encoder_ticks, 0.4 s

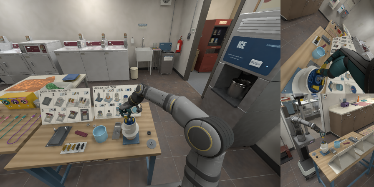R joints 36 21 60 92 14 55 -62, 466 191 261, 1 -1 -100, 26 97 -1, 8, tips 13 24 104, 13 52 105, 6 38 52. Torso joints 526. Base. Camera 28 149 718, 82 -9 -56, -11 -99 0
2462,2287,2733,3099,2204,2678,1337,8,13,24,104,13,52,105,6,38,52,526,0,0,2048

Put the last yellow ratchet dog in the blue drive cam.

2444,2402,2727,3044,2150,2760,1189,0,14,34,101,15,44,102,6,37,53,526,0,0,2048
